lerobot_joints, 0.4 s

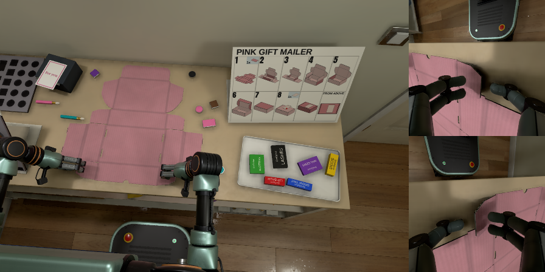R joints -10 6 107 34 -95 -84, 368 -150 20, 2 48 -88, 2 88 48, 37, tips 0 -29 131, 12 25 131, -12 25 131. L joints -8 15 104 44 -93 -86, 372 196 21, -1 -48 -88, 3 88 -48, 38, tips 0 30 132, 12 -25 131, -12 -25 131. Torso joints 766. Base. Camera 165 -270 1004, 34 2 -94, 7 -100 0
{"right_j1.pos": -9.6, "right_j2.pos": 5.6, "right_j3.pos": 106.9, "right_j4.pos": 34.4, "right_j5.pos": -94.5, "right_j6.pos": -84.0, "right_grip.pos": 30, "right_thumb_x.pos": 0.0, "right_thumb_y.pos": -29.4, "right_thumb_z.pos": 130.9, "right_index_x.pos": 11.5, "right_index_y.pos": 25.0, "right_index_z.pos": 130.5, "right_middle_x.pos": -11.5, "right_middle_y.pos": 25.0, "right_middle_z.pos": 130.5, "left_j1.pos": -8.1, "left_j2.pos": 15.2, "left_j3.pos": 104.1, "left_j4.pos": 43.9, "left_j5.pos": -93.5, "left_j6.pos": -85.7, "left_grip.pos": 30, "left_thumb_x.pos": 0.0, "left_thumb_y.pos": 30.1, "left_thumb_z.pos": 131.7, "left_index_x.pos": 11.5, "left_index_y.pos": -25.0, "left_index_z.pos": 130.8, "left_middle_x.pos": -11.5, "left_middle_y.pos": -25.2, "left_middle_z.pos": 130.6, "t1.pos": 766.1, "forward.pos": 0.0, "left.pos": 0.0, "turn_left.pos": 0.0}

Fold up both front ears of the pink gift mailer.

{"right_j1.pos": -9.3, "right_j2.pos": 1.6, "right_j3.pos": 105.1, "right_j4.pos": 31.4, "right_j5.pos": -93.9, "right_j6.pos": -85.7, "right_grip.pos": 26, "right_thumb_x.pos": 0.0, "right_thumb_y.pos": -26.0, "right_thumb_z.pos": 129.6, "right_index_x.pos": 11.5, "right_index_y.pos": 24.3, "right_index_z.pos": 130.9, "right_middle_x.pos": -11.5, "right_middle_y.pos": 24.3, "right_middle_z.pos": 130.9, "left_j1.pos": -7.6, "left_j2.pos": 11.2, "left_j3.pos": 102.9, "left_j4.pos": 40.9, "left_j5.pos": -93.5, "left_j6.pos": -86.4, "left_grip.pos": 26, "left_thumb_x.pos": 0.0, "left_thumb_y.pos": 26.0, "left_thumb_z.pos": 129.6, "left_index_x.pos": 11.5, "left_index_y.pos": -24.6, "left_index_z.pos": 130.5, "left_middle_x.pos": -11.5, "left_middle_y.pos": -25.4, "left_middle_z.pos": 130.4, "t1.pos": 765.4, "forward.pos": 0.1, "left.pos": 0.0, "turn_left.pos": 0.0}
